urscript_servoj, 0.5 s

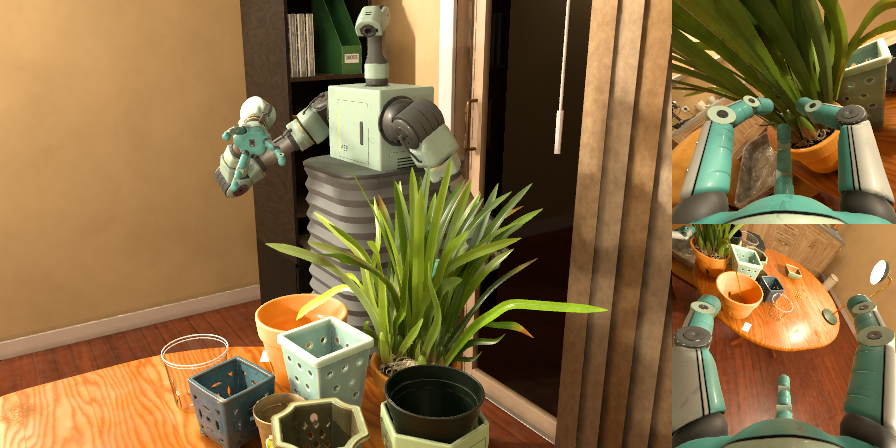R joints 53 19 -40 140 79 -98 148, 429 58 1133, 46 80 -37, 87 -50 1, 142, tips 0 -82 147, 71 41 147, -71 41 147. L joints -30 9 48 122 16 -12 109, 294 602 948, 80 59 8, 59 -81 0, 30, tips 0 24 145, 20 -11 145, -20 -11 145. Torso joints 380. Camera 937 1420 1398, -46 -84 -28, -87 49 -3
servoj([0.9331, 0.3307, -0.6909, 2.4397, 1.3787, -1.7039, 2.5769]) # right
rq_move(0) # right
set_thumb([0.000, -0.082, 0.147]) # right
set_index([0.071, 0.041, 0.147]) # right
set_middle([-0.071, 0.041, 0.147]) # right
servoj([-0.5191, 0.1652, 0.8304, 2.1252, 0.2724, -0.2110, 1.8980]) # left
rq_move(200) # left
set_thumb([0.000, 0.024, 0.145]) # left
set_index([0.020, -0.011, 0.145]) # left
set_middle([-0.020, -0.011, 0.145]) # left
set_torso([0.380])

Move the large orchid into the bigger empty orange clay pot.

servoj([0.9343, 0.3308, -0.6911, 2.4404, 1.3793, -1.7047, 2.5783]) # right
servoj([-0.4397, 0.2436, 0.8033, 2.0405, 0.1843, -0.2354, 1.9946]) # left
rq_move(196) # left
set_thumb([0.000, 0.024, 0.147]) # left
set_index([0.022, -0.012, 0.147]) # left
set_middle([-0.021, -0.013, 0.147]) # left
